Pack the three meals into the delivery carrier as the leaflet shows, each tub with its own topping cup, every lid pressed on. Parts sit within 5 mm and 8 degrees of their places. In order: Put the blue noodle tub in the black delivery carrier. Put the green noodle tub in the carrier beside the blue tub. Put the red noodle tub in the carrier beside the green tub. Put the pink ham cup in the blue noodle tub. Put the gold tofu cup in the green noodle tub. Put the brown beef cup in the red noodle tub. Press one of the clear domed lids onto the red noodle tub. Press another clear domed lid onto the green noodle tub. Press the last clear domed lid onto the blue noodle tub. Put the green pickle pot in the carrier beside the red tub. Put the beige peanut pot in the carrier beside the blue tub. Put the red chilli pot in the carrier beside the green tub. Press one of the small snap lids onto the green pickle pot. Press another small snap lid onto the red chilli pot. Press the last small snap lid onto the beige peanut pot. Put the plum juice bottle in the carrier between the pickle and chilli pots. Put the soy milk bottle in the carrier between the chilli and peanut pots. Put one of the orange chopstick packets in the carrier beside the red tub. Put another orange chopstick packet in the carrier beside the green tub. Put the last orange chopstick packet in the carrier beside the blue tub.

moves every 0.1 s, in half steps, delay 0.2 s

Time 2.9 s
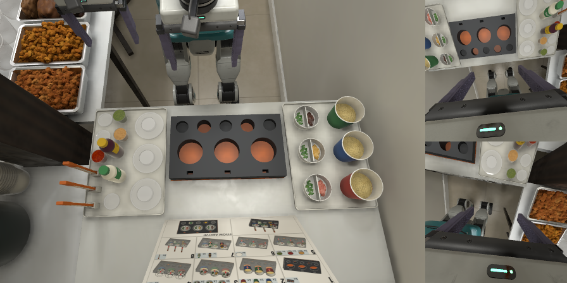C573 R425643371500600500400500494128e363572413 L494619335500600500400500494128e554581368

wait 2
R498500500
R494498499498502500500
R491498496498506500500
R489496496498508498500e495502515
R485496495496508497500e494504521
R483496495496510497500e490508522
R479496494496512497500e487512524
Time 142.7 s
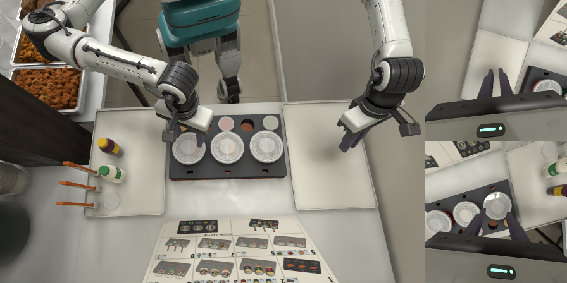C573 R479662300496599490409500542059e414600340 L593662296511597477410500456016e585599387

R409476438493532507500
R409478438493532507500
R407478437491532507500e489490507
R407476439493532507500e497486506
R407474439493532507500
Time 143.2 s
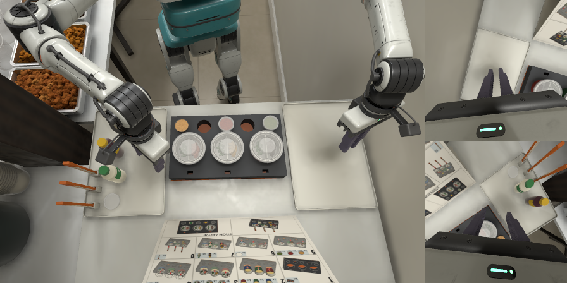C573 R456656285488598487424500565059e407599342 L593662296511597477410500456016e585599387

R409488440493532509500
R411510442492534511500
R424540450495532509500
R444572462495528509500
R467598477495522507500
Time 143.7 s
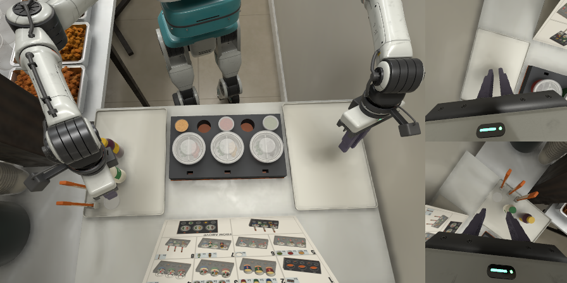C573 R428652267476596487451500587059e409598342 L593662296511597477410500456016e585599387

R485608490497518506500e509546491
R494596497497512504500
R500572498497508504500
R502544500
R502518500
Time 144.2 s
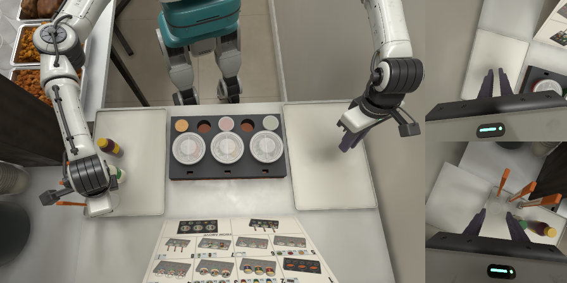C573 R419676262468594490470500595059e414610338 L593662296511597477410500456016e585599387

hold
R500500500
hold
hold
R494516497500496500500
R488534496500492500500
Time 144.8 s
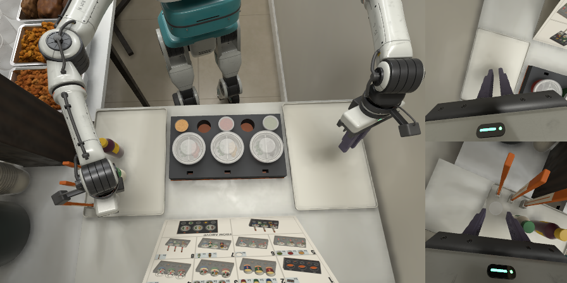C573 R419682261467594490472500596059e414613338 L593662296511597477410500456016e585599387

R485544494500490500500
R483546494500490500500
R485544494
R487536494500496500500
R491530495
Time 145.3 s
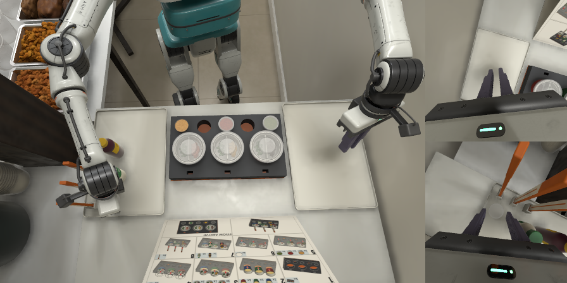C573 R416691260468594488465500594059e412617338 L593662296511597477410500456016e585599387

R490526497
R494516499
hold
R500504498498500500488
hold
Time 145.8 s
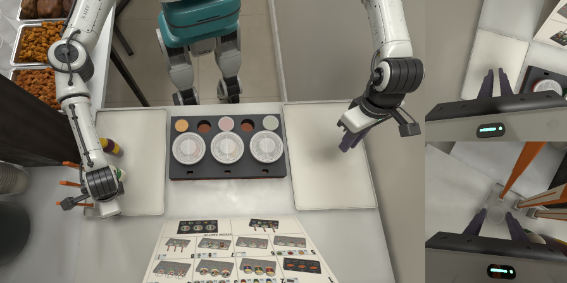C573 R413698259468594488463499593059e413621338 L593662296511597477410500456016e585599387

hold
R498504500
hold
hold
hold
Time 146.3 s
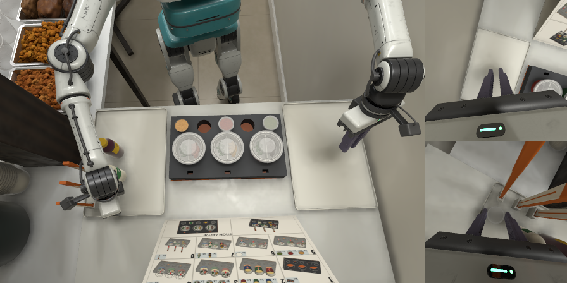C573 R413698260468594488464500593051e413621338 L593662296511597477410500456016e585599387

hold
R498480498
R498450498e492468501 Le500500500
R500418500e490452503
R503398504
R505392511502498500500
R511396522502492500500
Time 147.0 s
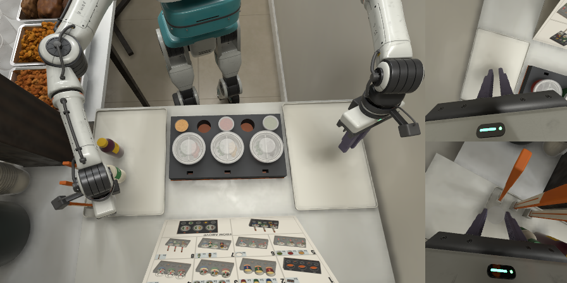C573 R413688259468594487463501593051e411615339 L593662296511597477410500456016e585599387

R529416544502482500500
R542442568502474500500e435458534
R550476583502468500500
R557504592502464498500
R559516592502464498500
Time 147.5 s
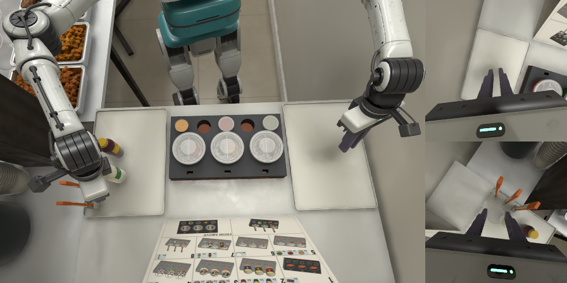C573 R419663268470594482451501587051e400602344 L593662296511597477410500456016e585599387

R560516593504464501500
R563518591504464501500e478496515
R567520587502462498500
R574522582502462498500
R581524577504462501500
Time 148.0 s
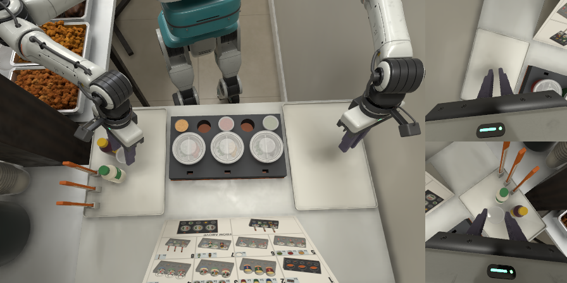C573 R435666293477594473425500566051e387601351 L593662296511597477410500456016e585599387

R590526568504462501500
R595526561502462498500e539494477
R595526557502464498500
R588526552502466498500
R562536534500474498500
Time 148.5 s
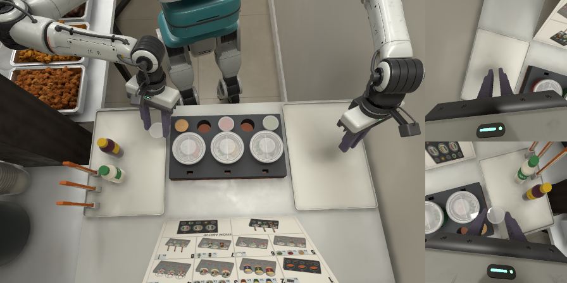C573 R458672313488594467406500535051e392601348 L593662296511597477410500456016e585599387

R530542516500484498500
R509528505
R500508500500498500500
R500500500
hold
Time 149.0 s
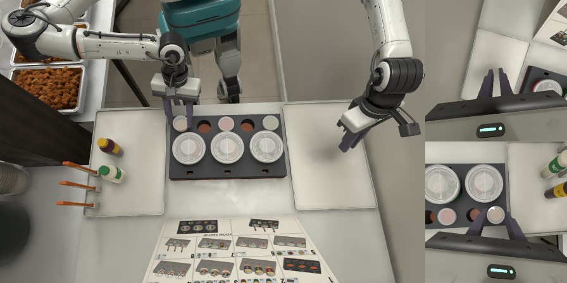C573 R471680321495594466401500515051e401604343 L593662296512597477410500456016e585599387

hold
hold
R500508498
R500516498
R500520498
R498518498
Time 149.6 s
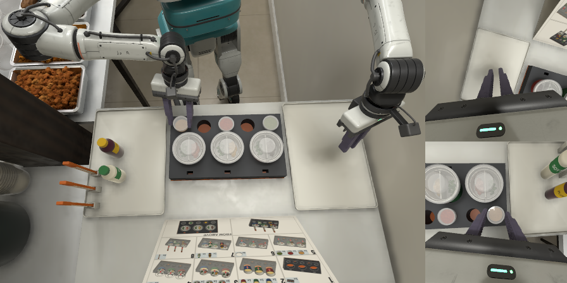C573 R471681321495594466401500515051e401604343 L593662296511597477410500456016e585599387

R498516500
R500514500
R500510500
R500506500e502496500
hold
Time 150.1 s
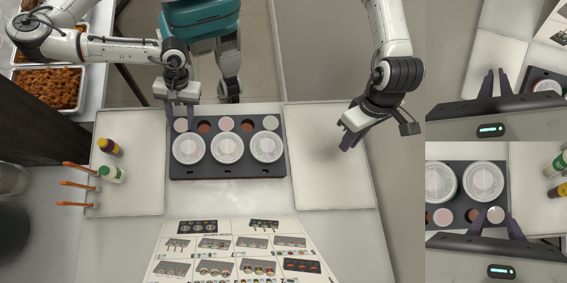C573 R471684321494594466401500515051e401606343 L593662296511597476410500456016e585599387

hold
hold
R500500500500500500500
hold
hold
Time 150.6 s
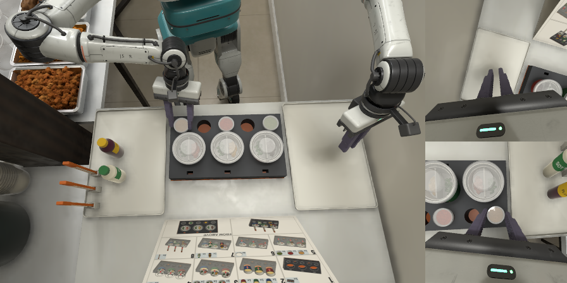C573 R471684321494594466401500515051e402605343 L593662296511597477410500456016e585599387

hold
R500500500500500500514
R500500500500500500509
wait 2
R500494500
R500476498
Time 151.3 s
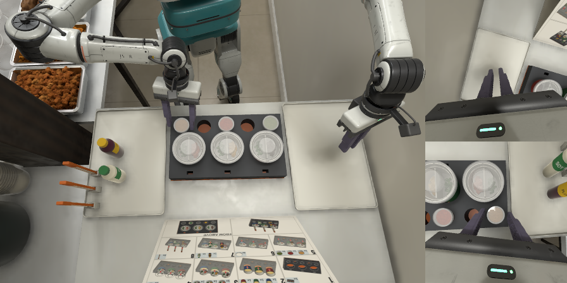C573 R471684321494594466401500515065e402605343 L593662296511597477410500456016e585599387

R498454498
R490428499502502500500
R478416495502504498484
R457420488500508500500
R436436482500512500500e449478534
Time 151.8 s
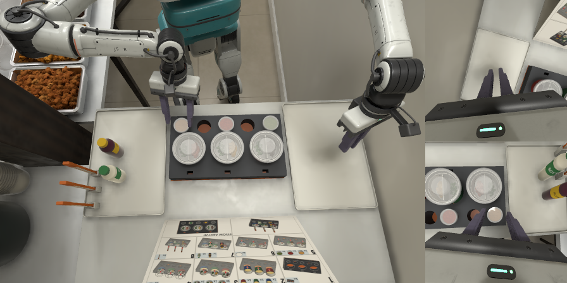C573 R470674320494594466401500516060e400601344 L593662296511597477410500456016e585599387

R418458477500514500500
R406476476500516502500
R404484475500518502500
R405488473500518500500
R405488473500518500500
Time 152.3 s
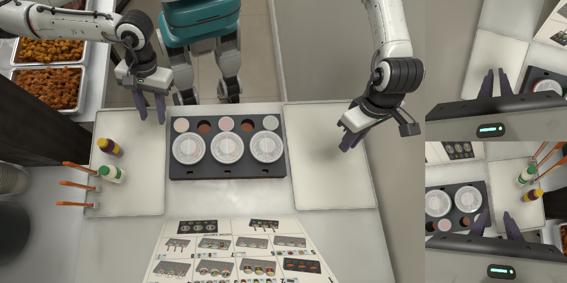C573 R452659315491594467404501527044e385598354 L593662296511597477410500456016e585599387

R402488475500518502500e456516541
R406488476500518502500e463510539
R416490477500516502500
R436492482500512502500
R459496489500508502500
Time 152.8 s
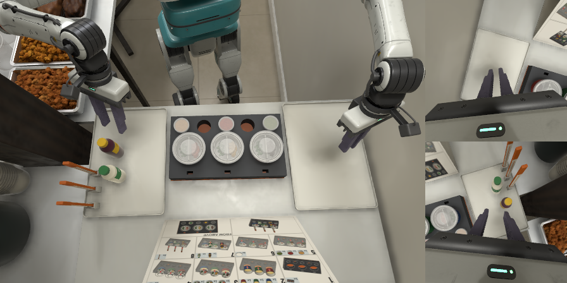C573 R426655308486594469409501542044e370604366 L593662296511597477410500456016e585599387

R482498496
hold
R500500500500500500500
hold
hold
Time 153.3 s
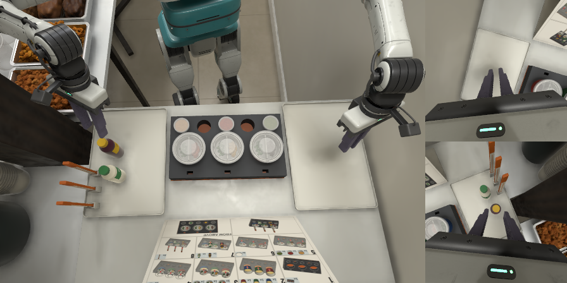C573 R416654306484594470412500548044e367606369 L593662296511597477410500456016e585599387

R499516496
R495534491
R491544489
R492544487
R494542487
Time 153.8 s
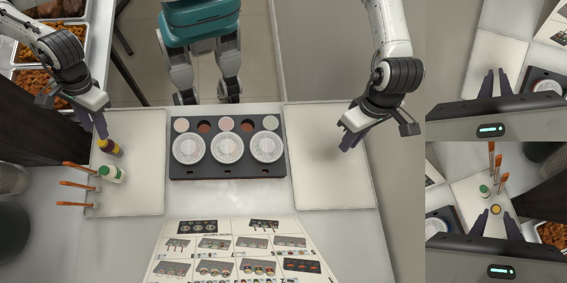C573 R416657305484594470412500548044e367607369 L593662296511597477410500456016e585599387

R493536489
R493532491
R495526491
R497514494
R500504498
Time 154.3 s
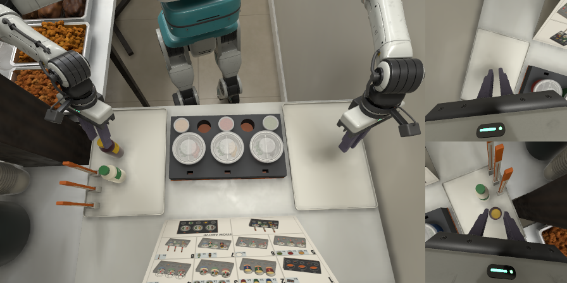C573 R413669302484594470412500548044e367610369 L593662296511597477410500456016e585599387

hold
R500500500500500500476
R500500500
hold
hold
hold
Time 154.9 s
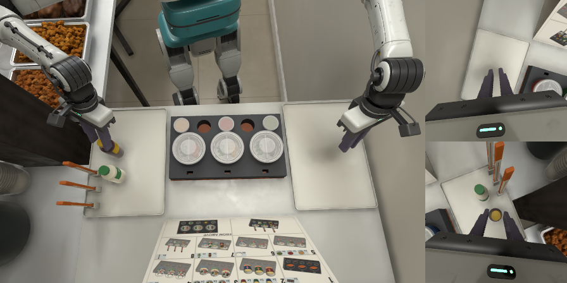C573 R413671301484594470412500548031e367610369 L593662296511597477410500456016e585599387

hold
R500476500500500500492
R502448502
R511420506
R525408511e516462488
R552420521
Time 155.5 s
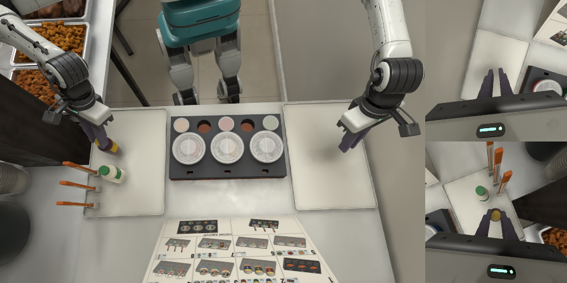C573 R413665301484594470412500548027e367609369 L593662296511597477410500456016e585599387

R574442532
R590470540
R597490545
R599500545
R599500543e564466460
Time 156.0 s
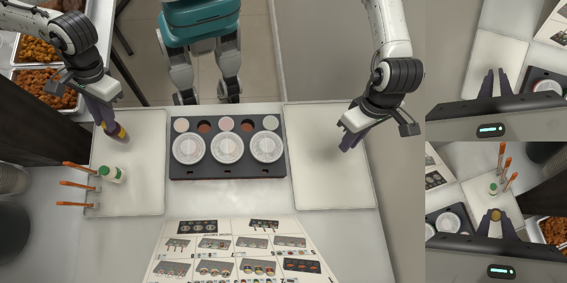C573 R429648308483594470412500548027e375599362 L593662296512597477410500456016e585599387

R599500541e572464461
R600498539e580466462
R603500534e587470465
R605500528
R606500520
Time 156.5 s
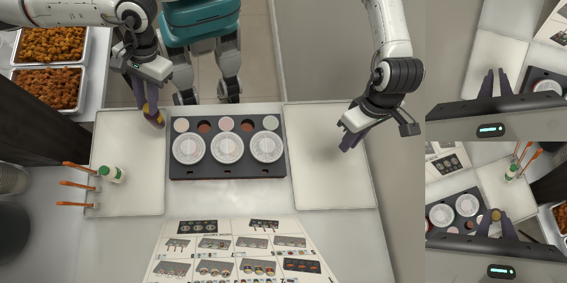C573 R456648320483594470412499548027e394590351 L593662296512597477410500456016e585599387

R607498514
R608498506
R609500500e606490494
R607500496e603492501
R606498492e602498507
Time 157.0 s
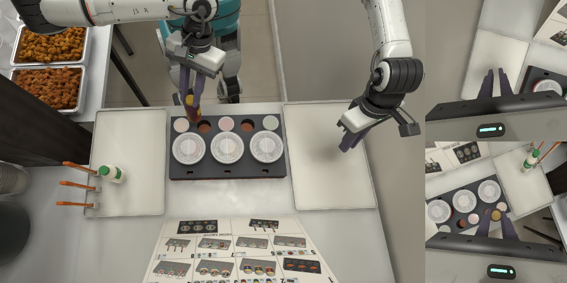C573 R486648325483594471412499548027e422586344 L593662296512597477410500456016e585599387

R606498490e603506513
R606502490e604512520
R598516491e596520523
R584532491e582526523
R549544492
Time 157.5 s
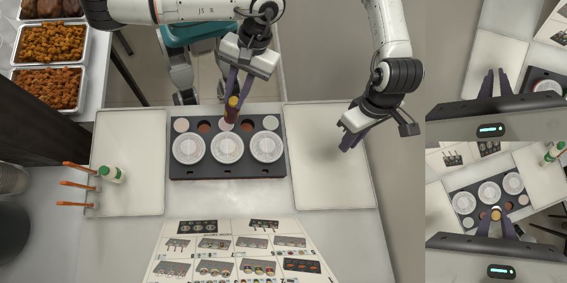C573 R515648323483594471412499548027e452586347 L593662296512597477410500456016e585599387

R517544494
R501526496
R498508498
hold
hold
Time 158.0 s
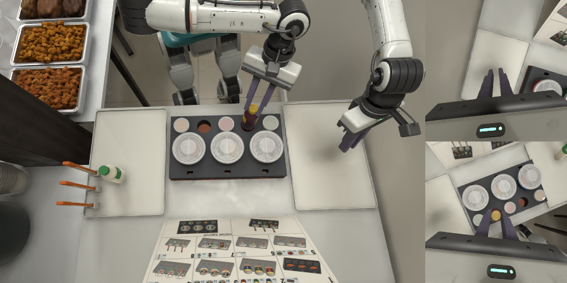C573 R527658322484594470412500548027e463593349 L593662296511597477410500456016e585599387

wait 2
R498502498
R498508498
R498510500
R500510500
R502510500
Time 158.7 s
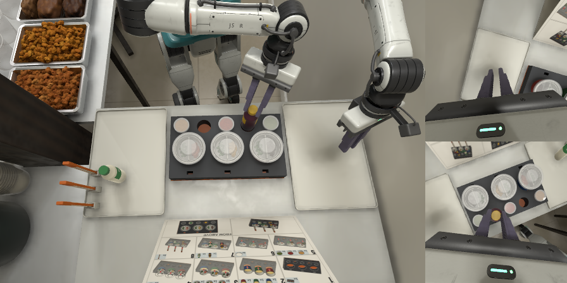C573 R527659322484594470412500548027e463593349 L593662296511597477410500456016e585599387

R502510500
R500510500
R500510500
R500510500
R500510500
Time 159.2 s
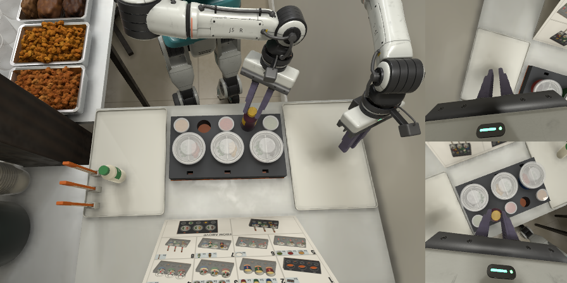C573 R527662322484594470412500548027e463595348 L593662296511597477410500456016e585599387

R500510500
R498510500
R498510500
R500510500
R500512500
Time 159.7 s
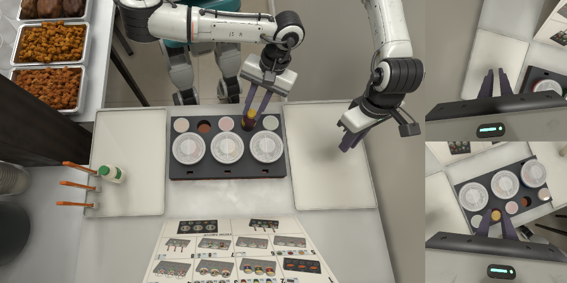C573 R527665322484594470412500548027e463596347 L593662296511597477410500456016e585599387

R500512500
R500510500
R500510500
R500510500
R500510500500500500514
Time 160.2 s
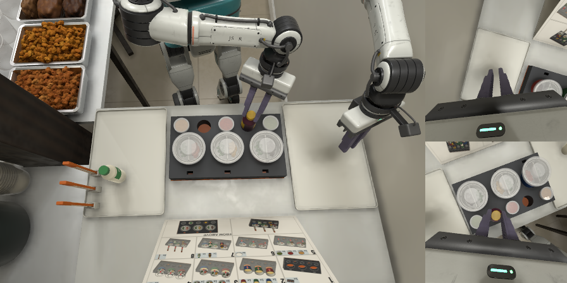C573 R527668322484594470412500548027e463598347 L593662296511597477410500456016e585599387

R500504500500500500513
hold
R500504500
hold
R500500500
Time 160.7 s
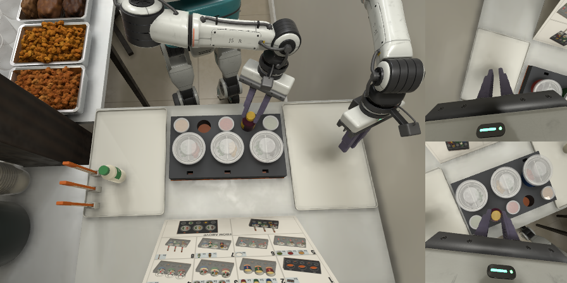C573 R527670322484594470412500548039e463599347 L593662296511597477410500456016e585599387

hold
hold
R500474500e499478506
R494452497500502500500e495468507
R465446487498508500500
R433454475500514500504
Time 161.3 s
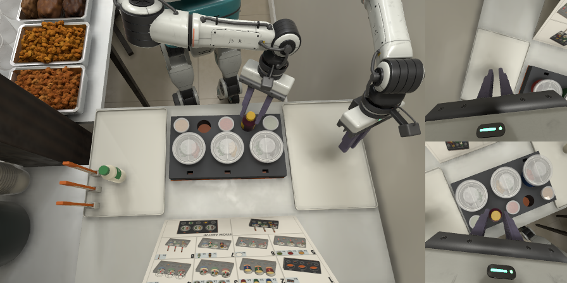C573 R527668322484594470412500548040e463597347 L593662296511597477410500456016e585599387

R410470464500518500500
R400488461500522500500
R396496462500524502500e419492483
R396496462502522502500e421492488
R396494460502522502500e422496492
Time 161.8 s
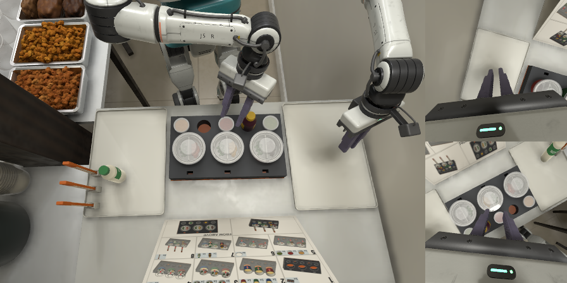C573 R511658316481594472418501558040e447592343 L593662296511597477410500456016e585599387

R396494460500524500500e424500496
R398496460500522500500e425502500
R398496460500522502500e429500505
R396494462500522502500
R396494462500522502500
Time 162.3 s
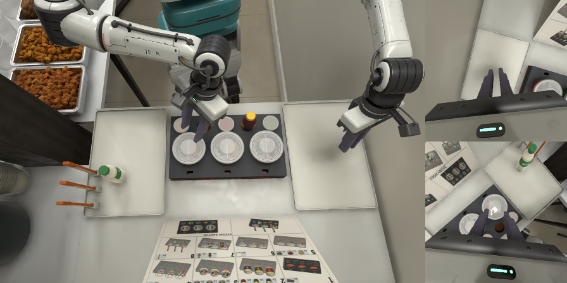C573 R480657304475594477434501575044e425591341 L593662296511597477410500456016e585599387

R396496460500522500500
R398496460500524500500
R398494460500524502500e454504514
R398494462500522502500e460502513
R400494463500520500500e462506511
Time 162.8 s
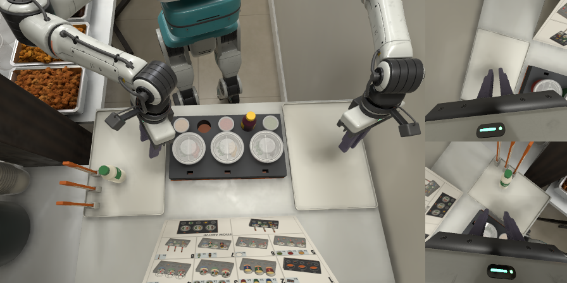C573 R452656293471594483452501587044e407593344 L593662296511597477410500456016e585599387

R404496463500520500500e468508510
R421496470500518502500e481506508
R446498479500512502500
R473498490
R492498497498502502500
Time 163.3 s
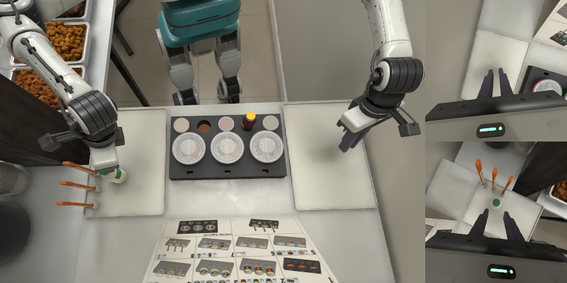C573 R426654283468594490470500595044e398595347 L593662296511597477410500456016e585599387

hold
R502500500500500500500
hold
hold
R496516497
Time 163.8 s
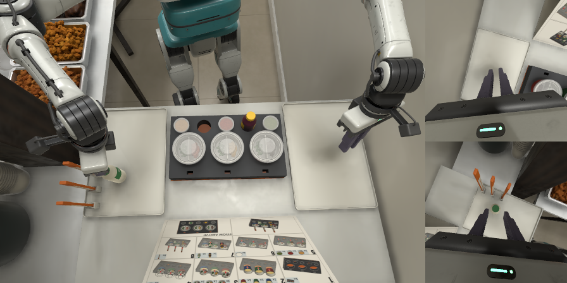C573 R422654282467594490472500596044e397595347 L593662296511597477410500456016e585599387

R491534495
R485544494
R485548494
R487542494
R489536494
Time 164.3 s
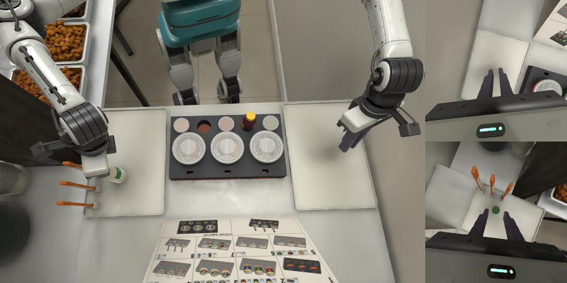C573 R420660281467594491472500596044e396598347 L593662296511597477410500456016e585599387

R488532496
R490528497
R494516499
hold
hold
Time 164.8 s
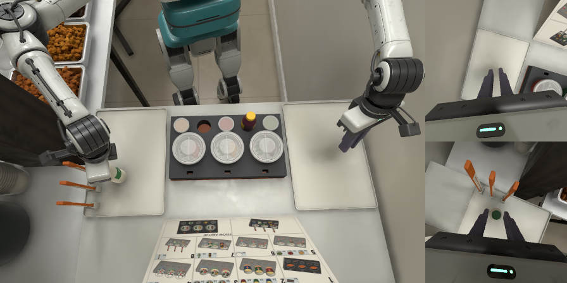C573 R417670280467594491472500596044e394602347 L593662296511597477410500456016e585599387

R500498500500500500477
hold
hold
hold
hold
hold
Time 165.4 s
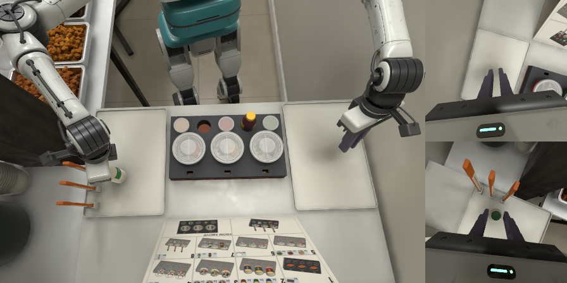C573 R417671280467594491472500596033e394603347 L593662296511597477410500456016e585599387

hold
R500500500500500500492
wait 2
R500478500e501482504
R504454503
R516432514
R528424530
R548438547
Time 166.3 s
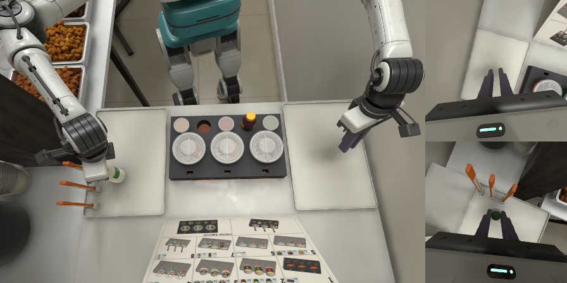C573 R417666280467594490472500596027e394600347 L593662296511597477410500456016e585599387

R562462563
R570476570e510478503
R571482572e514478502
R571484572e522470501
R574486570e530464500
